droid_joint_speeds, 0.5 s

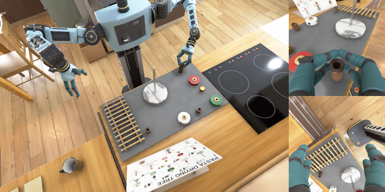R joints 37 114 -16 119 119 -100 -126, 314 -406 313, -1 1 -100, -84 55 1, 112, tips 19 -66 131, 19 66 131, -19 66 131, -19 -66 131. L joints 97 116 -129 132 -48 32 -173, 348 251 107, 48 -72 -50, -83 -55 0, 0, tips 19 8 126, 19 -3 124, -19 -21 131, -19 20 130. Torso joints 779. Base. Camera 886 -229 939, -46 14 -88, 44 89 -9

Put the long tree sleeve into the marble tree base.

[-0.01, 0.00, 0.00, 0.00, 0.00, 0.00, 0.00, 0.00, 0.000, 0.000, 0.000, 0.000, 0.000, 0.000, 0.000, 0.000, 0.000, 0.000, 0.000, 0.000, -0.05, -0.09, 0.45, 0.12, -0.05, 0.19, 0.43, 0.80, 0.000, 0.040, 0.019, 0.000, -0.061, 0.034, 0.000, -0.062, 0.035, 0.000, 0.061, 0.034, 0.000, 0.000, 0.000, 0.000]
